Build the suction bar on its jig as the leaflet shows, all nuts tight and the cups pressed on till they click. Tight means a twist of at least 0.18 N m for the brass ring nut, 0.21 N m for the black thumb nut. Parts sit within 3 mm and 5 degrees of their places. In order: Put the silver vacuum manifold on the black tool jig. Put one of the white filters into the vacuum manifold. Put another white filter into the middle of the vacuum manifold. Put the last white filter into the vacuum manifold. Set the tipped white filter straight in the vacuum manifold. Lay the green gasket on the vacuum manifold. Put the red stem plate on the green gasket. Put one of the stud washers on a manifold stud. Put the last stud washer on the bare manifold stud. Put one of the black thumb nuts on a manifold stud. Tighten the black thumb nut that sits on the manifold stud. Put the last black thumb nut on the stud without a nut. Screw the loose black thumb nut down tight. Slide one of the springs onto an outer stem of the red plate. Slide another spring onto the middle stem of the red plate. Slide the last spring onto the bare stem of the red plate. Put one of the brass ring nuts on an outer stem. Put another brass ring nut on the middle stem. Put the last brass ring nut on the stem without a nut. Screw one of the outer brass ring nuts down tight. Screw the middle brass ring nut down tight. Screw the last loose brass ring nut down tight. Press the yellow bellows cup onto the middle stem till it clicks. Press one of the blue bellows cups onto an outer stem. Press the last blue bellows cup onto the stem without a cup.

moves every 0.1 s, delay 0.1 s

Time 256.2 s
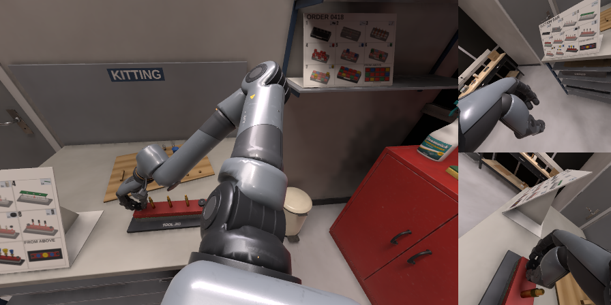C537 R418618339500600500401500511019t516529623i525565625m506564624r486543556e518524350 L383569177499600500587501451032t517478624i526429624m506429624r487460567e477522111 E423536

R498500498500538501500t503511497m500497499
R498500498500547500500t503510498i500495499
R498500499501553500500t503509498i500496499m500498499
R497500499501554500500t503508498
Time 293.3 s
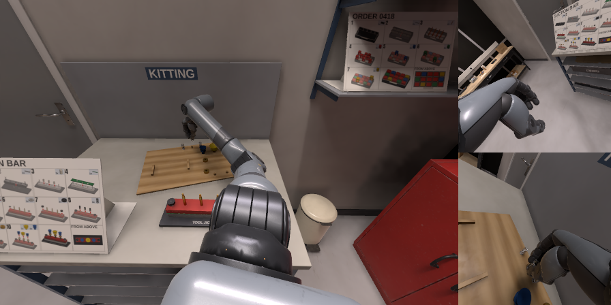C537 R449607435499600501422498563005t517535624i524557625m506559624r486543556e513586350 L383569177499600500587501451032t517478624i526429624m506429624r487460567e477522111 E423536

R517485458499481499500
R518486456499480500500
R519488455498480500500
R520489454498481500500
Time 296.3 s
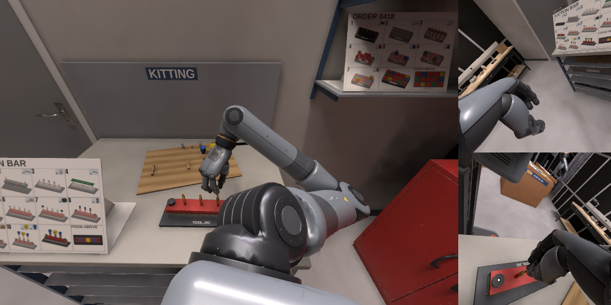C537 R488599342500600500434500425005t517535624i524557625m506559624r486543556e566584314 L383569177499600500587501451032t517478624i526429624m506429624r487460567e477522111 E423536

R500505500
R500504500
R500505500
hold
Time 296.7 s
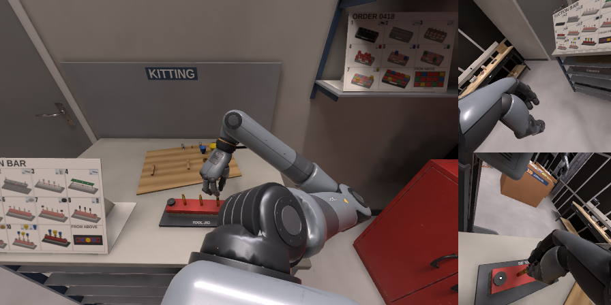C537 R488603343500600500434500425005t517535624i524557625m506559624r486543556e566585313 L383569177499600500587501451032t517478624i526429624m506429624r487460567e477522111 E423536

R500501500
hold
hold
R500508500
R500516500
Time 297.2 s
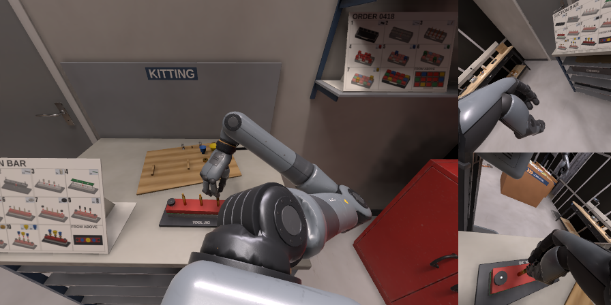C537 R488603343500600500434500425005t517535624i524557625m506559624r486543556e567585313 L383569177499600500587501451032t517478624i526429624m506429624r487460567e477522111 E423536

R500518500
R500518500
R500519499
R500518499
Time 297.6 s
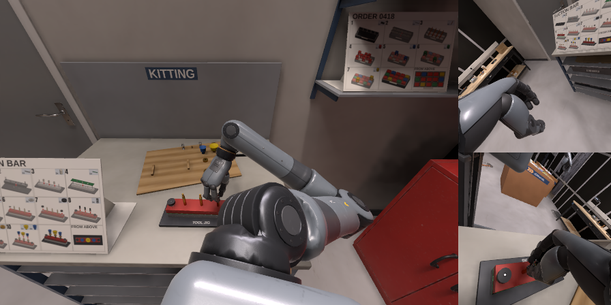C537 R488612343500600500434500425005t516535624i524556624m506558624r486543556e567588309 L383569177499600500587501451032t517478624i526429624m506429624r487460567e477522111 E423536

R500512499
R500506499t501508498i500496499m500498500
Rt500503500i500499500m500499500
R500501499t500499500i500501500m500501500
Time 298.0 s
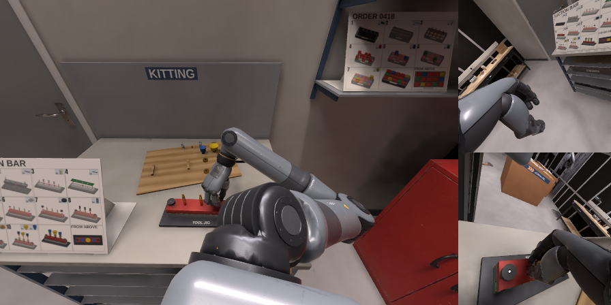C537 R488617343500600500434500425006t516535624i524556624m506558624r486543556e567588308 L383569177499600500587501451032t517478624i526429624m506429624r487460567e477522111 E423536

Rt500499500i500501500
Rt500499500i500502500m500502500
Rt501498500i500503500m500503500
Rt501495499i501507500m500507500r500499502
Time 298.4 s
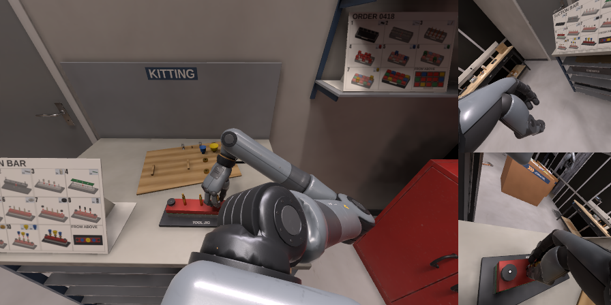C537 R488617342500600500434500425010t516532624i524558625m506560624r486543556e567588308 L383569177499600500587501451032t517478624i526429624m506429624r487460567e477522111 E423536

Rt501495499i501507500r500499505
Rt500497499m500503500r500499505
Rt500499500r500499505
Rr500499505
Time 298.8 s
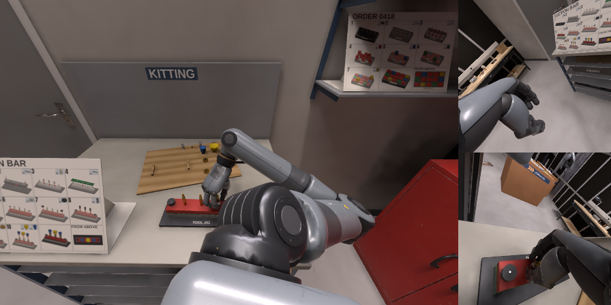C537 R488617342500600500434500425021t517528623i525565625m506566624r487542560e567588308 L383569177499600500587501451032t517478624i526429624m506429624r487460567e477522111 E423536

Rr500499505
hold
hold
R500488500
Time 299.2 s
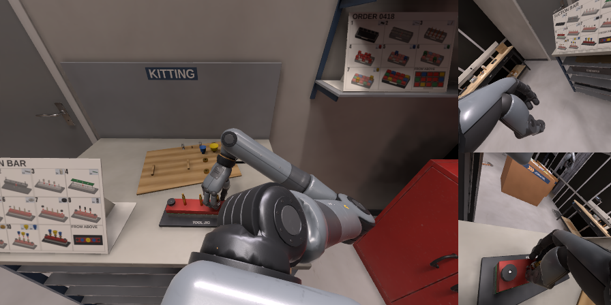C537 R488617342500600500434500425021t517528624i525566625m506566624r487541566e567588308 L383569177499600500587501451032t517478624i526429624m506429624r487460567e477522111 E423536

R500477500
R500473500
R500474501500501500500t500497500i500503500m500503500
R498480505500506500500
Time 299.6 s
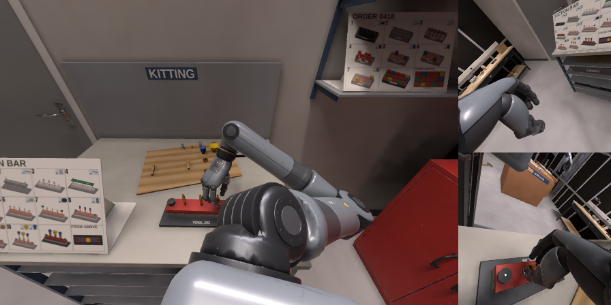C537 R488609343500600500434500425021t517528624i525566625m506566624r487541566e567587310 L383569177499600500587501451032t517478624i526429624m506429624r487460567e477522111 E423536

R497487510500511500500i500503500
R495490518500515500500
R493491526500518500500e499495509
R492493532500519500500
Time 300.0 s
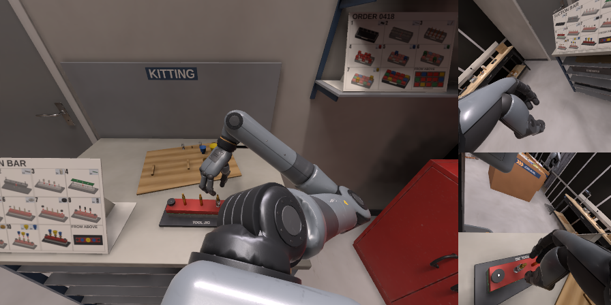C537 R487602347500600501424500435027t517525624i526569625m506568624r487541566e566586313 L383569177499600500587501451032t517478624i526429624m506429624r487460567e477522111 E423536

R491495535500519500500
R490496538500519500500
R489498541501518500500
R488499543501518501500
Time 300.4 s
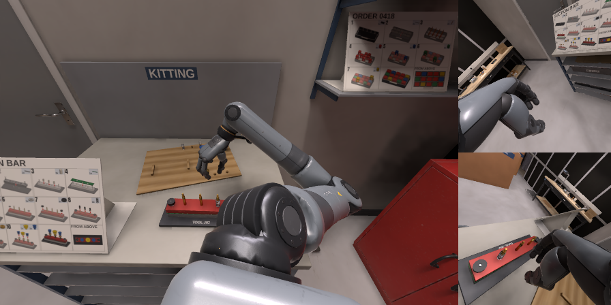C537 R483599362500600500409500460027t517525624i526569625m506569624r487541566e564584319 L383569177499600500587501451032t517478624i526429624m506429624r487460567e477522111 E423536

R488500545501519501500
R487501547501519500500
R487502548501519500500e488490520
R487504549501519500500
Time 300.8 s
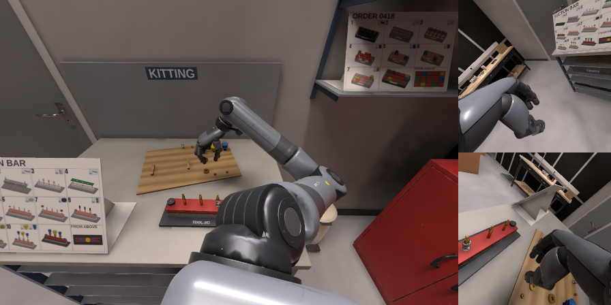C537 R477598382499600500401499487027t517525624i526569625m506569624r487541566e558582328 L383569177499600500587501451032t517478624i526429624m506429624r487460567e477522111 E423536

R487505550501519500500
R487505550501519500500
R487506550501519500500
R487507549502519500500
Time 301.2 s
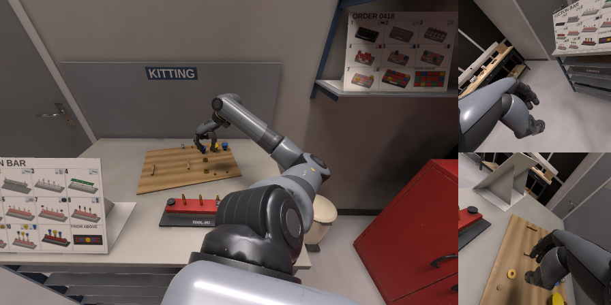C537 R472600403499600499401500515027t517525624i526569625m506569624r487541566e551577337 L383569177499600500587501451032t517478624i526429624m506429624r487460567e477522111 E423536

R487508548502519500500
R487510547501519500500e477489517
R488511546501519500500e475488517
R488512545502519500500e473490516
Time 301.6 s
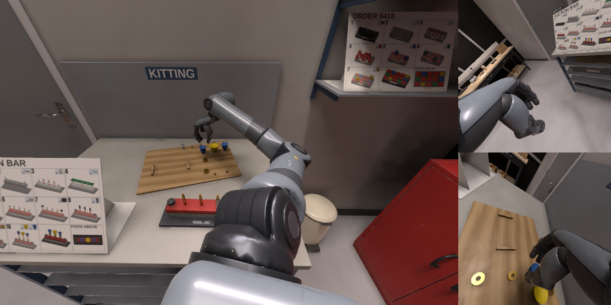C537 R466604424499600499409500542027t517525624i526569625m506569624r487541566e540573346 L383569177499600500587501451032t517478624i526429624m506429624r487460567e477522111 E423536

R488514543502519500500
R489516540501519500500
R490517537501519500500
R491519533502519500500
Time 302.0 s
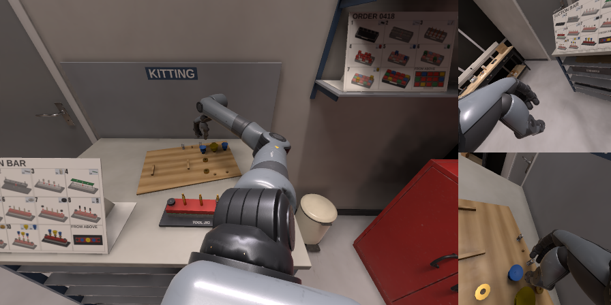C537 R461609443499600499425500566027t517525624i526569625m506569624r487541566e527569353 L383569177499600500587501451032t517478624i526429624m506429624r487460567e477522111 E423536

R493521528502519500500
R495521521502517499500
R496519514501513499500
R497513507501507500500
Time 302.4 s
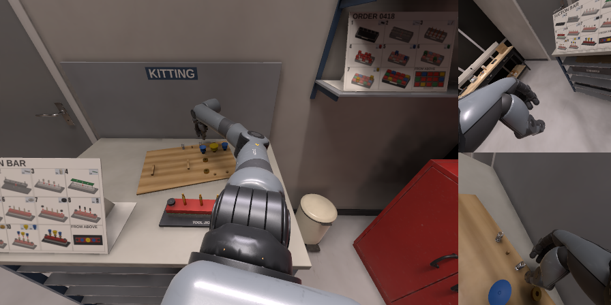C537 R458618455499600500446500584027t517525624i526569625m506569624r487541566e513570355 L383569177499600500587501451032t517478624i526429624m506429624r487460567e477522111 E423536

R498506501501503500500
R500501499
hold
hold
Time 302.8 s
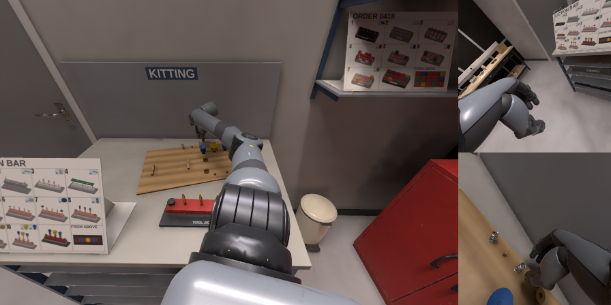C537 R457621457499600500452499588027t517525624i526569625m506569624r487541566e510572355 L383569177499600500587501451032t517478624i526429624m506429624r487460567e477522111 E423536

hold
R494502496
R490505492
R493509493
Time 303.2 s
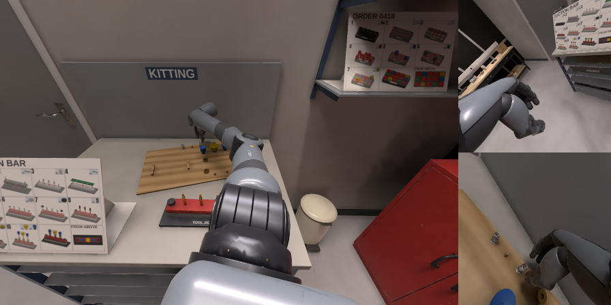C537 R456622456499600500452499588027t517525624i526569625m506569624r487541566e510572355 L383569177499600500587501451032t517478624i526429624m506429624r487460567e477522111 E423536

R497512497
R499515499
R500514500
R500509500
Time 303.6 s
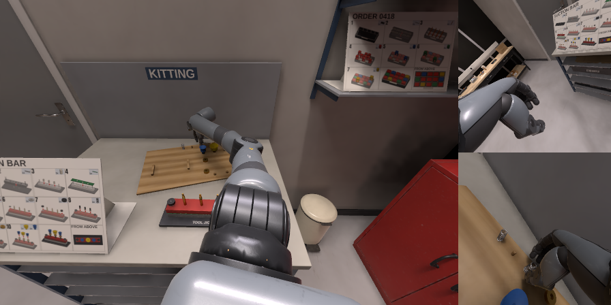C537 R454627454499600500452499588027t517525624i526569625m506569624r487541566e510575354 L383569177499600500587501451032t517478624i526429624m506429624r487460567e477522111 E423536

R500503500
hold
Rt500504500i500497500m500498500
Rt500506500i500495500m500496500
Ri500495500
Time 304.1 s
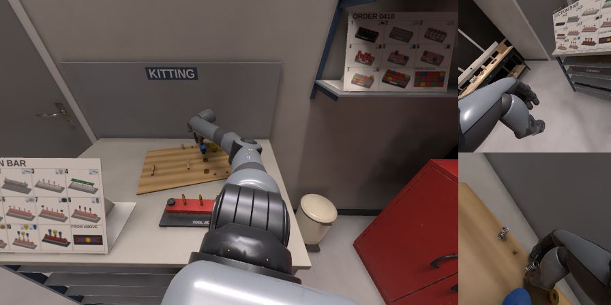C537 R454629454499600500452499588026t517525624i525569625m506568624r487541566e510576354 L383569177499600500587501451032t517478624i526429624m506429624r487460567e477522111 E423536

Rt500505500i500495500m500496500
Rt500504500i500495500m500496500
Rt500504500i499495500m500496500
Rt500504500i499494500m500496500
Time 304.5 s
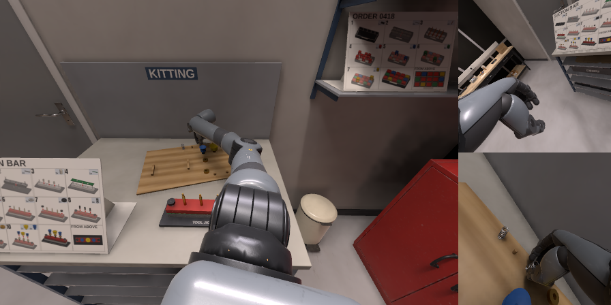C537 R454629454499600500452499588014t517532624i525562625m506563624r487541566e510576354 L383569177499600500587501451032t517478624i526429624m506429624r487460567e477522111 E423536

Rt500505500i499494500m500496500
Rt500499500i500498500m500496501
Ri500500499m500498500
Rt501506498i500496498m500499499
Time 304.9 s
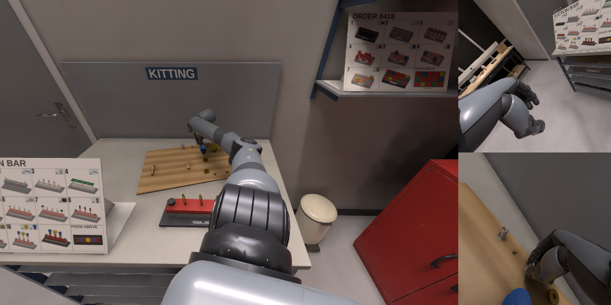C537 R454629454499600501452499588008t516533624i524558625m506559625r487541566e510576354 L383569177499600500587501451032t517478624i526429624m506429624r487460567e477522111 E423536

Rt501512497i500495498m500499498r500500498
Rt501511497r500500497
Rt501509498m500498499
Ri500495499m500497499r500500497
